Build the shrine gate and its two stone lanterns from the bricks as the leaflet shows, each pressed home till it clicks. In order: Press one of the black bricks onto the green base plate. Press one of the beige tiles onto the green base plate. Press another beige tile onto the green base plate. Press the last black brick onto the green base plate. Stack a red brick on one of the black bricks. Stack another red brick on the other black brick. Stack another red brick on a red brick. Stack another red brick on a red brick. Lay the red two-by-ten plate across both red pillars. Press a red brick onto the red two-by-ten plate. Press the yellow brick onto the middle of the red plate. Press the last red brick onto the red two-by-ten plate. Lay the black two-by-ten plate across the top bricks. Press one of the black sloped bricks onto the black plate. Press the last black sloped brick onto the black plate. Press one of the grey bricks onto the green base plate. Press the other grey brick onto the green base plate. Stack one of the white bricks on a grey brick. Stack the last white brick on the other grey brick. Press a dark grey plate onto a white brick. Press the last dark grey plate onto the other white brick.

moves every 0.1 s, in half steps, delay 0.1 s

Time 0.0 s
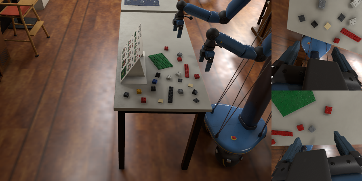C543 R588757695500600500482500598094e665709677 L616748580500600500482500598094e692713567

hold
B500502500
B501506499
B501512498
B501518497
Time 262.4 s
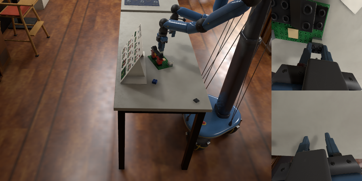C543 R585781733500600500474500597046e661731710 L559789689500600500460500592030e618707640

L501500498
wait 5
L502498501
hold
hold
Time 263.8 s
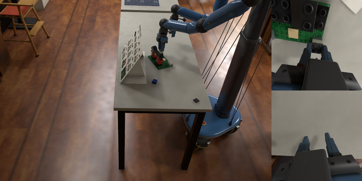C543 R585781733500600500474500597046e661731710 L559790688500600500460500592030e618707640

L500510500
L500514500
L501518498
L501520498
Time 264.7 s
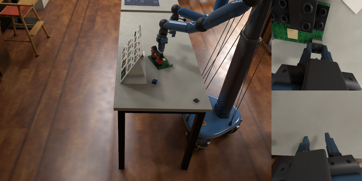C543 R586781733500600500474500597046e661731710 L559791688500600500460500592030e617706641

L501504498
L501500498
L501498498500500500515
hold
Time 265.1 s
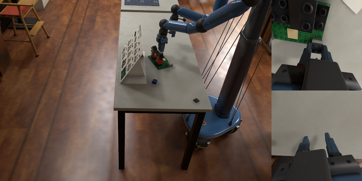C543 R585781733500600500474500597046e661731710 L559791688500600500460500592030e618707640

hold
hold
hold
hold
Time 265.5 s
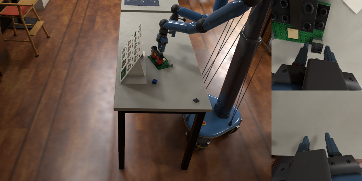C543 R585781733500600500474500597046e661731710 L559790688500600500460500592045e618707640

L503484500
L507466495
L518456479
L531452458500500500504
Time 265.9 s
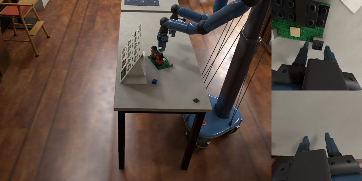C543 R585781733500600500474500597046e661731710 L561784686500600500460500592045e622712636

L544464435
L551480417
L549492410
L545498409
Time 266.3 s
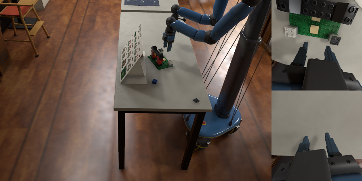C543 R585781733500600500474500597046e661731710 L571778670499600501460499592049e636723622

L543502408
L543504405
L540506405
L538506405
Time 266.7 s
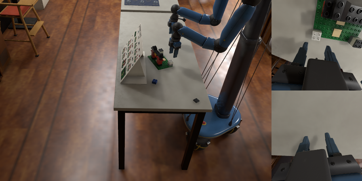C543 R585781733500600500474500597046e661731710 L580779651500600501460499592049e647728612

L536504404
L537504403
L536506404498498499500
L533508407
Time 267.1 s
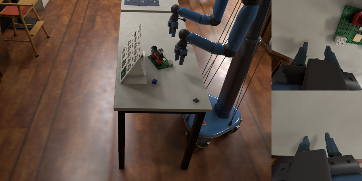C543 R585781733500600500474500597046e661731710 L589780627500600501460499591049e664731602

L532508406497496500500
L530510404497494500500
L529512403497494500500
L529512400498494499500
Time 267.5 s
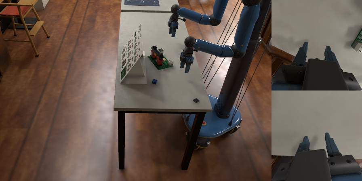C543 R585781733500600500474500597046e661731710 L595782609500600501457499590049e673730600

L529510400500494500500
L527510402499494502500
L527512402497492500500
L529516400497492500500
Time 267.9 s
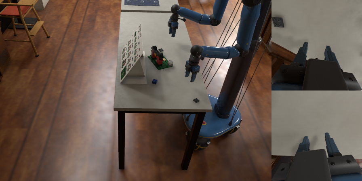C543 R585781733500600500474500597046e661731710 L602784584500600501452499588049e680730605

L527520402497492500500
L523522403498490499500
L521524412498492499500
L519528424497494500500
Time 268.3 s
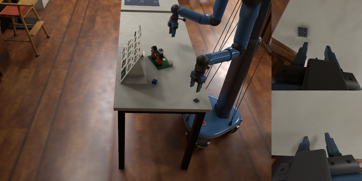C543 R585781733500600500474500597046e661731710 L608789564500600501446499584049e675730608

L513532442496496499500
L507536461
L504534480
L502526494
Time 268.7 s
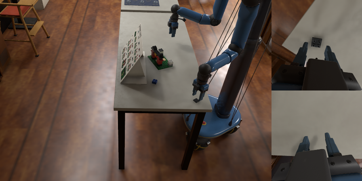C543 R585781733500600500474500597046e661731710 L610796555500600500445500583049e672730606

L501514498500500500500
hold
hold
hold
L497510503
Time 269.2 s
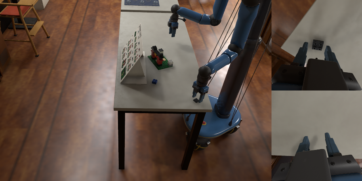C543 R585781733500600500474500597046e661731710 L611798555500600500445500583049e671730606

L493520505
L495518503
L500510500
L501504498
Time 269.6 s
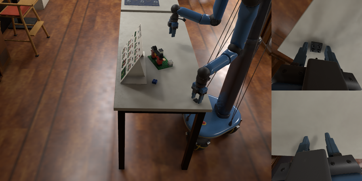C543 R585781733500600500474500597046e661731710 L610802555500600500445500583049e671731605

L500502500
hold
L500498500500500500460
L500498500500500500460
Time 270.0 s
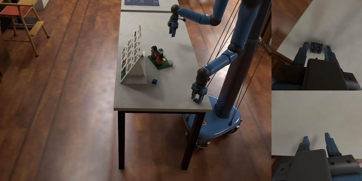C543 R585781733500600500474500597046e661731710 L610802555500600500445500583049e670731605

L500500500500500500460
hold
hold
hold
L500500500500500500460
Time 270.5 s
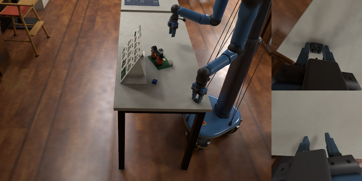C543 R585781733500600500474500597046e661731710 L610802555500600500445500583032e670731605

hold
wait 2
L499484504
L498468511
L495460527
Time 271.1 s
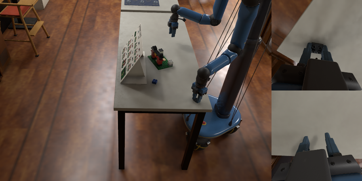C543 R585781733500600500474500597046e661731710 L610801556500600500445500583031e671731606

L490458547500502500500
L484460563500504500500
L478462577502506501500
L474468584502508501500
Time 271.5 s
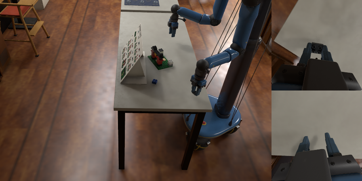C543 R585781733500600500474500597046e661731710 L607792565500600499446501584031e675730607

L475472587501508498500
L475478590503506500500
L472482590503506500500
L472484590503508500500
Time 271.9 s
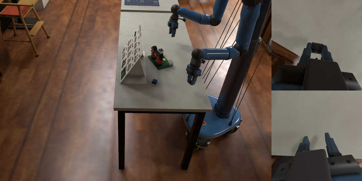C543 R585781733500600500474500597046e661731710 L601785587500600499451501587031e679730603

L472486590502508501500
L472490590502508501500
L470490588503506500500
L470490588501506498500
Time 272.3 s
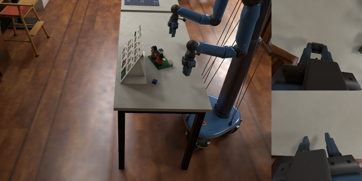C543 R585781733500600500474500597046e661731710 L595782607500600499457501590031e673730600

L469490590501506498500
L466494590502504501500
L466498587502502501500
L466502582
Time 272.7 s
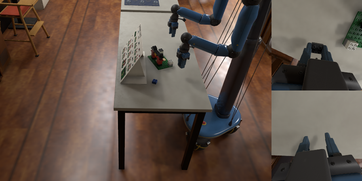C543 R585781733500600500474500597046e661731710 L589780624500600499459501591031e665731601

L464504578
L468508570
L473510561
L475514550
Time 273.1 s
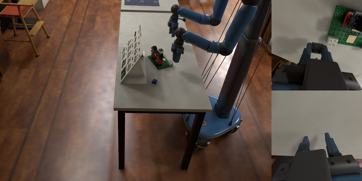C543 R585781733500600500474500597046e661731710 L581782641500600499460501592031e653730607

L479518540
L483520528
L488522516
L495520509
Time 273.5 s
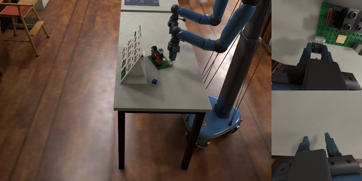C543 R585781733500600500474500597046e661731710 L576786651500600500460500592031e646728612

L496514505
L499508502
hold
L501500498
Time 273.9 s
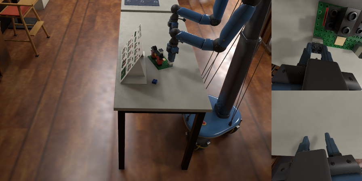C543 R585781733500600500474500597046e661731710 L575789652500600500460500592031e645728613

hold
hold
L500500500500502500500
hold
L500502500
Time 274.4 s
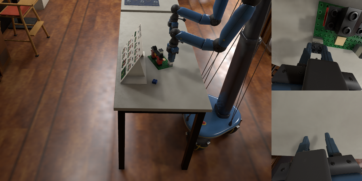C543 R585781733500600500474500597046e661731710 L575789652500600500460500592031e645728613

hold
L500502500
hold
hold
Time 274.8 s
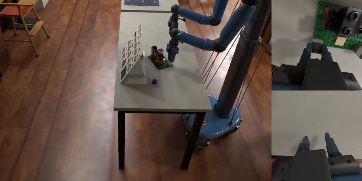C543 R585781733500600500474500597046e661731710 L575790652500600500461500592031e645728613

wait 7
L500500500
hold
L499500502
hold
hold
hold
hold
L501500498
hold
hold
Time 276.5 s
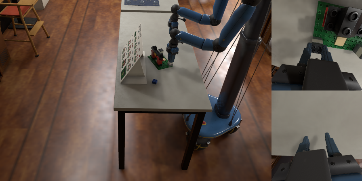C543 R585781733500600500474500597046e661731710 L575790652500600500461500592031e645728613

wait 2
L500502500
L500504500
L500506500
L500510500
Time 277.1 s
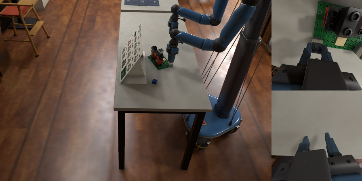C543 R585781733500600500474500597046e661731710 L575790652500600500460500592031e645728613

L500514500
L498520499
L498520499
L498520499
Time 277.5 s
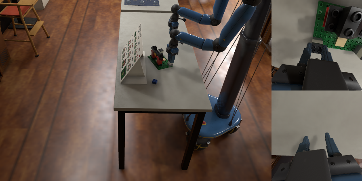C543 R585781733500600500474500597046e661731710 L575791652500600500460500592031e645728613

hold
hold
L500512500
L500504500
